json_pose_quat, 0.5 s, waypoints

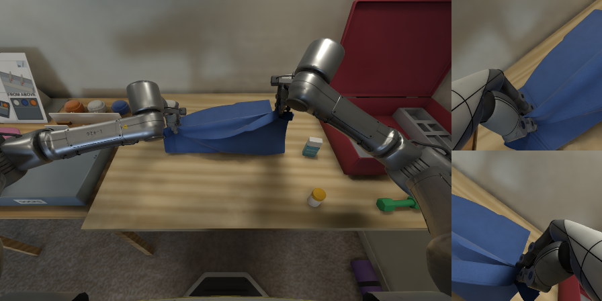R 636 -182 1007, 0 0 -100, 100 0 0, 0, tips 16 38 135, 26 53 135, 7 56 138, -11 51 132. L 636 183 917, 0 0 -100, -100 0 0, 0, tips 16 -38 135, 25 -53 135, 5 -55 136, -11 -52 132. Base. Head 0 50. Camera 128 0 1404, 64 0 -77, 0 -100 0
{"right": {"position": [0.636, -0.182, 1.007], "rotation": [0.000, 0.706, 0.708, 0.003], "gripper": 0.000, "thumb": [0.016, 0.038, 0.135], "index": [0.026, 0.053, 0.135], "middle": [0.007, 0.056, 0.138], "ring": [-0.011, 0.051, 0.132]}, "left": {"position": [0.636, 0.183, 0.917], "rotation": [0.000, -0.706, 0.708, -0.003], "gripper": 0.000, "thumb": [0.016, -0.038, 0.135], "index": [0.025, -0.053, 0.135], "middle": [0.005, -0.055, 0.136], "ring": [-0.011, -0.052, 0.132]}, "base": [0.000, 0.000, 0.000], "head": [0.000, 0.881]}

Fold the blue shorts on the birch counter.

{"right": {"position": [0.637, -0.182, 1.007], "rotation": [-0.001, 0.706, 0.708, 0.002], "thumb": [0.023, 0.086, 0.107], "index": [0.017, 0.026, 0.121], "middle": [0.005, 0.037, 0.127], "ring": [-0.011, 0.052, 0.132]}, "left": {"position": [0.637, 0.183, 0.917], "rotation": [0.000, -0.706, 0.708, -0.002], "thumb": [0.023, -0.086, 0.108], "index": [0.017, -0.026, 0.120], "middle": [0.005, -0.039, 0.127]}, "base": [0.072, 0.000, -0.002], "head": [0.000, 0.892]}
